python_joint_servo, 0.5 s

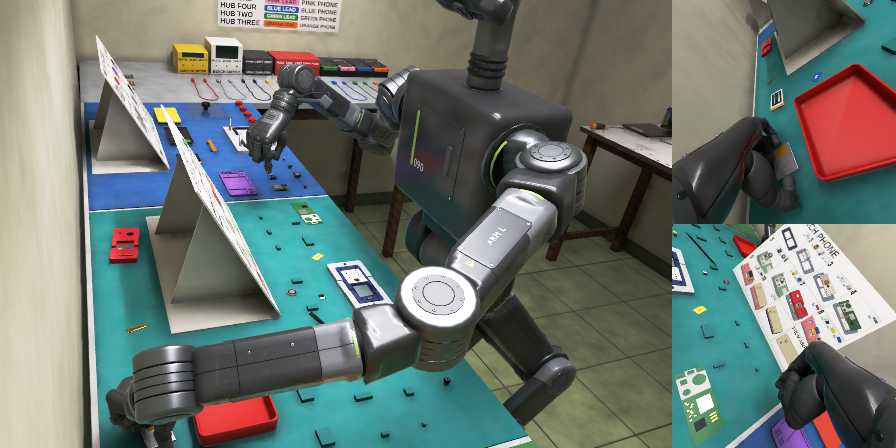R joints -28 48 51 134 85 -88 -22, 267 -383 109, 0 0 -100, 82 58 0, 0, tips 21 44 80, 17 48 125, 6 43 75, -10 40 66, -22 39 60. L joints 74 31 -76 41 113 -70 -79, 602 234 -3, -1 0 -100, -18 98 0, 29, tips 16 -16 107, 16 -77 107, 6 -43 74, -10 -41 66, -21 -39 60. Torso joints 280. Base. Camera 652 791 634, -39 -79 -47, -92 38 12
right.servo_j([-0.482, 0.834, 0.896, 2.332, 1.483, -1.533, -0.388])
right.gripper.move(0.000)
right.move_thumb(0.021, 0.044, 0.080)
right.move_index(0.017, 0.048, 0.125)
right.move_middle(0.006, 0.043, 0.075)
right.move_ring(-0.010, 0.040, 0.066)
right.move_little(-0.022, 0.039, 0.060)
left.servo_j([1.290, 0.534, -1.325, 0.724, 1.971, -1.230, -1.376])
left.gripper.move(0.029)
left.move_thumb(0.016, -0.016, 0.107)
left.move_index(0.016, -0.077, 0.107)
left.move_middle(0.006, -0.043, 0.074)
left.move_ring(-0.010, -0.041, 0.066)
left.move_little(-0.021, -0.039, 0.060)
torso.move(0.280)
base.move(0.000, 0.000, 0.000)

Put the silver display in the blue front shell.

right.move_thumb(0.021, 0.044, 0.081)
right.move_index(0.016, 0.048, 0.125)
right.move_ring(-0.010, 0.040, 0.067)
right.move_little(-0.022, 0.038, 0.060)
left.gripper.move(0.023)
left.move_thumb(0.017, -0.021, 0.106)
left.move_index(0.017, -0.072, 0.107)
left.move_middle(0.006, -0.043, 0.071)
left.move_ring(-0.010, -0.041, 0.063)
left.move_little(-0.021, -0.039, 0.057)
